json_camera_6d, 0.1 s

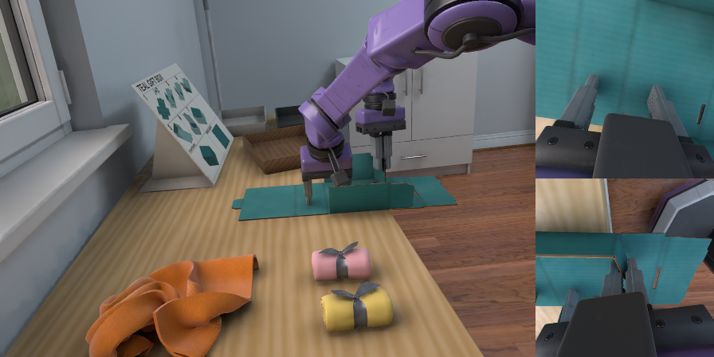R 252 -34 984, 10 96 25, 98 -13 12, 9. L 123 35 926, 11 71 69, 99 -8 -7, 65. Base. Camera 1172, -11 -93 -35
{"right": {"position": [0.252, -0.034, 0.984], "rotation": [-0.148, -0.237, 0.960, 0.984, -0.134, 0.119], "gripper": 0.009}, "left": {"position": [0.123, 0.035, 0.926], "rotation": [-0.004, -0.699, 0.715, 0.994, -0.083, -0.075], "gripper": 0.065}, "base": [0.000, 0.000, 0.000]}

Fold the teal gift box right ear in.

{"right": {"position": [0.246, -0.032, 0.984], "rotation": [-0.026, -0.248, 0.968, 0.994, -0.107, -0.001], "gripper": 0.009}, "left": {"position": [0.124, 0.041, 0.927], "rotation": [-0.005, -0.694, 0.720, 0.994, -0.084, -0.074], "gripper": 0.065}, "base": [0.000, 0.000, -0.001]}
